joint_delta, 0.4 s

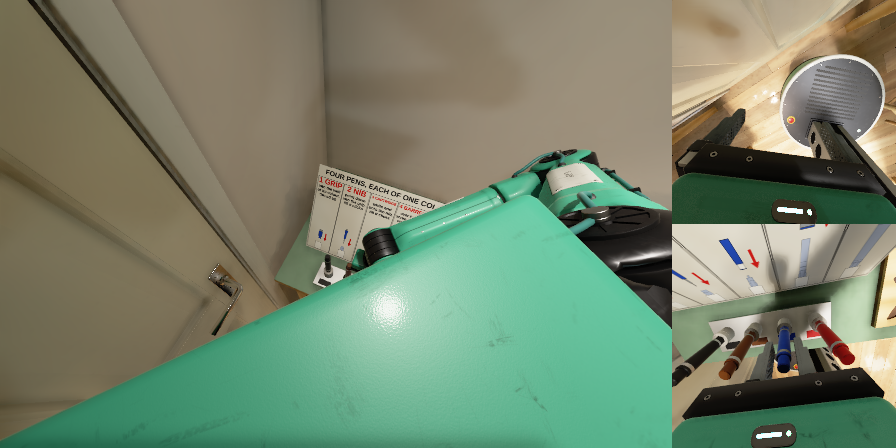R joints 37 55 -94 123 -144 70 -52, 297 -227 919, 1 1 -100, -75 -67 -1, 29. L joints -36 24 -19 95 8 -53 25, 130 289 706, 0 0 -100, 0 -100 0, 110. Torso joints 902. Base. Head -26 60. Camera 112 -29 1676, 45 -22 -87, -43 -90 0

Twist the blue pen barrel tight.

R590491394500509467052500 B500500500
